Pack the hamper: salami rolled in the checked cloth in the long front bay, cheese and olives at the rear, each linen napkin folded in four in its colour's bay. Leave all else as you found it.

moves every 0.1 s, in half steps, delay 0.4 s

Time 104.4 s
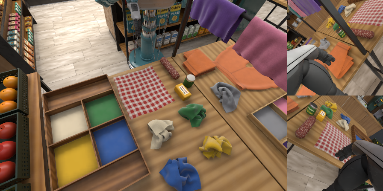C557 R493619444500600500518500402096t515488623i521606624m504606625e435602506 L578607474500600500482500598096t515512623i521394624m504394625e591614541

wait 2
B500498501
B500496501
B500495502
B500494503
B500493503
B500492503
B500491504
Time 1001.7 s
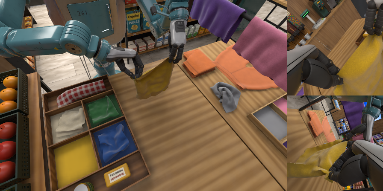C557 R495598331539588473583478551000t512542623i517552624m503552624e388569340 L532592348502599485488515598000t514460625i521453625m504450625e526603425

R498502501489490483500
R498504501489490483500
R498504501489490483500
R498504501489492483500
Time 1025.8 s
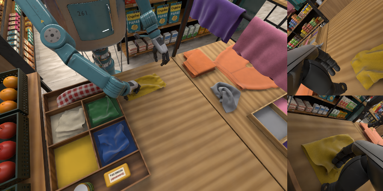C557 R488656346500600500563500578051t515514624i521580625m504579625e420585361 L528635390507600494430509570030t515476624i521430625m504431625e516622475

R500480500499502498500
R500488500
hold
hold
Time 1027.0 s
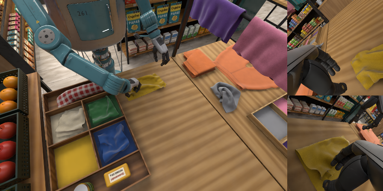C557 R491651347501600502565498576029t515525624i521568626m504568625e418584359 L528635390507600494430509570030t515476624i521430625m504431625e516622475

R504500500t500499500i500499500m500499500
R503500501t500506498i500495498m500498499
Rt500501500i500499500m500499500
Rt500503499i500497499
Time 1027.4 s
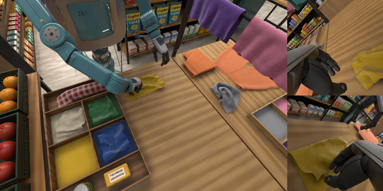C557 R493651348502600503566497575015t515532624i521561626m504561625e421583360 L528635390507600494430509570030t515476624i521430625m504431625e516622475

Rt501511497i500492498m500496499
R500504500t502521492i499486494m500493496
R500510500t500496501i500504501m500501500
R500512500499502498500t499492503
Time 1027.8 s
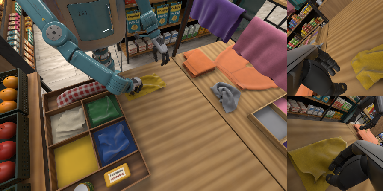C557 R493651348502600503566496575010t515534623i521558625m504559625e423583362 L528635390507600494430509570030t515476624i521430625m504431625e516622475

R500512500
R497514499
R500512500
hold
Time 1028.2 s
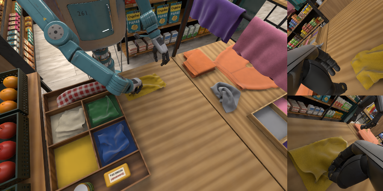C557 R494653348502600503566496575005t515538623i521557624m504558624e423583363 L528635390507600494430509570030t515476624i521430625m504431625e516622475

R500502500
R500500500
hold
hold
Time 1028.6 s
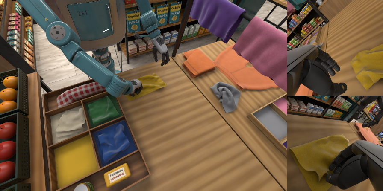C557 R493655348503600503566496575010t515535624i521559625m504559625e425584364 L528635390507600494430509570030t515476624i521430625m504431625e516622475

hold
hold
R500502500
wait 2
R500502500
hold
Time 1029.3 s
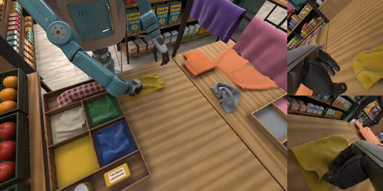C557 R493655348503600503566496575010t515535624i521559625m504559625e425584364 L528635390507600494430509570030t515476624i521430625m504431625e516622475

hold
R500500500
R500502500
hold
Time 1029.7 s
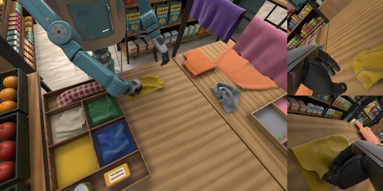C557 R493656348503600503566496575010t515535624i521559625m504559625e426583365 L528635390507600494430509570030t515476624i521430625m504431625e516622475

hold
hold
R500502500
R498502501
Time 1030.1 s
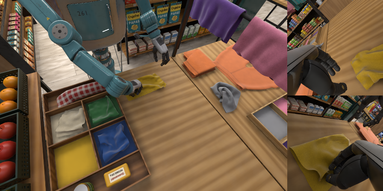C557 R493656348503600503566496575010t515535624i521559625m504559625e427583366 L528635390507600494430509570030t515476624i521430625m504431625e516622475

hold
hold
hold
hold
R500502500
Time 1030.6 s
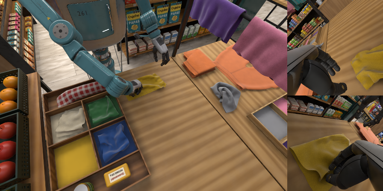C557 R493656348503600503566496575010t515535624i521559625m504559625e426583366 L528635390507600494430509570030t515476624i521430625m504431625e516622475

R501504502
R499504503
Rt501500500
hold
hold
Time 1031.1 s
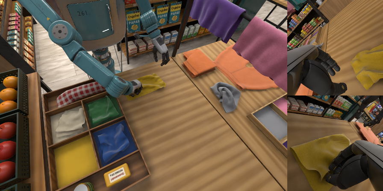C557 R493656348503600503566496575010t515535624i521559625m504559625e427583366 L528635390507600494430509570030t515476624i521430625m504431625e516622475

Rt501499501
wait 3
R498504501t502495500i500503500m500503500
R495504496t502488500i500508500m500509500
R491502491498498501500t502481500i500513500m500514500
R487502489t501474499i500517500m500516500
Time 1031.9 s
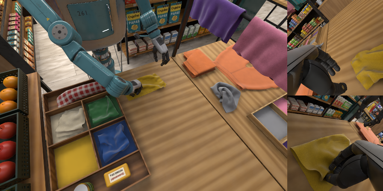C557 R493656348503600503566496575009t515535624i521559625m504559625e426584366 L528635390507600494430509570030t515476624i521430625m504431625e516622475

R486502487499500503500t500476498m500512500
R486502487t500482498i500508500
R490502489t499489499
Rt499506501i500495500m500497500
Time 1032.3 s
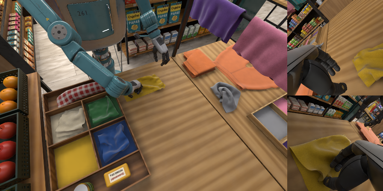C557 R492656347502600502566497575038t517519624i521572625m504573625e425584364 L528635390507600494430509570030t515476624i521430625m504431625e516622475

Rt500522501i500487499m500493499
R500502500498498501500t499502501i500501500m500501500
Rt499500501
Rt499500500i500499500m500500501
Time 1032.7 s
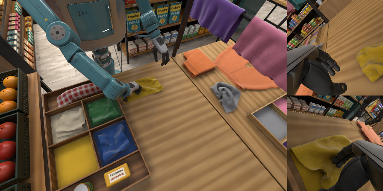C557 R490657345501600502566498575061t516504623i521579625m504579625e425584364 L528635390507600494430509570030t515476624i521430625m504431625e516622475

Rt500512499i500489499m500494500
Rt501519498i500485498m500492499
R498502501t501513499i500491499m500494499
R498502501t500505500i500496500m500495500
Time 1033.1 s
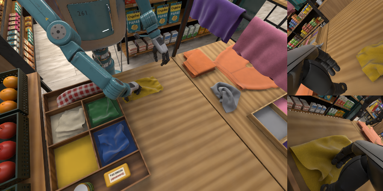C557 R490657345501600501565499576051t515512624i521577625m504578625e426583365 L528635390507600494430509570030t515476624i521430625m504431625e516622475

Rt500499500m500496500
Rt500497501
Ri500499501m500498501
R500500500t500497501i500500501
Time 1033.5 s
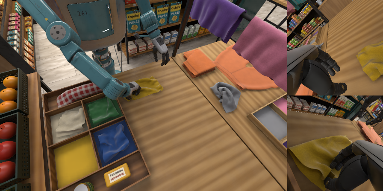C557 R489657345501600501565499576025t516527623i521563624m504570624e425584364 L528635390507600494430509570030t515476624i521430625m504431625e516622475

R501494497i500500501m500498501
R501488497500502500500t500499500i500499500m500498500
R502480499500504500500m500498500
R498474501499504503500
R500470500498506501500t500497501i500510501m500507500
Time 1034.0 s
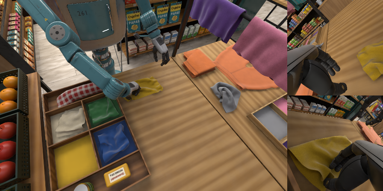C557 R490657345501600501565499576026t516525624i521563625m504567625e425584364 L528635390507600494430509570030t515476624i521430625m504431625e516622475

R500502500500500500500t500492501i500516501m500513500
Rt500491500i500515500m500513500
hold
hold
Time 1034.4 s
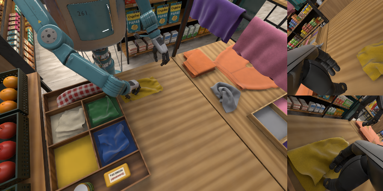C557 R490651344500600500568500573027t515523624i521564625m504567626e417584358 L528635390507600494430509570030t515476624i521430625m504431625e516622475

hold
R503492501500502500500
R505484504500504500500
R504478507500508500500
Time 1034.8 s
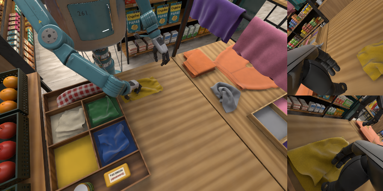C557 R490653345500600501567500574049t515515624i521578625m504579626e419584359 L528635390507600494430509570030t515476624i521430625m504431625e516622475

R505474509500512500500e466494473
R506470511500512500500e468490474
R506470512500512500500e474490480
R508470511500514500500
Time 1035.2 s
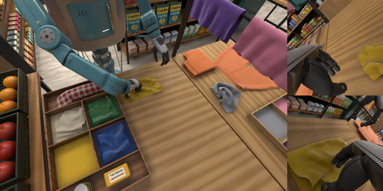C557 R490651345500600500569500573050t515515624i521579625m504580626e417584358 L528635390507600494430509570030t515476624i521430625m504431625e516622475

R509472513500516500500
R511472512500516500500
R511474512502516499500
R510480511500512500500
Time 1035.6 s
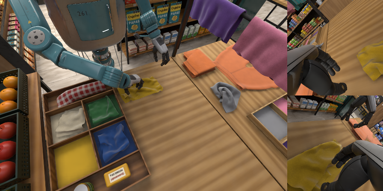C557 R492644347500600500575500566050t515515624i521579625m504580626e411583353 L528635390507600494430509570030t515476624i521430625m504431625e516622475

R507486510500508500500
R504492507
R501496502500502500500
hold
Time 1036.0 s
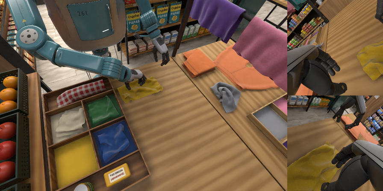C557 R494638350500600500583500556050t515515624i521579625m504580626e407580350 L528635390507600494430509570030t515476624i521430625m504431625e516622475

hold
hold
R498504496502500499500t500506500i500495500m500495500 L501500493500502500500t500496500i500505500m500505500
R497506495501502497500 L502500486500506500500
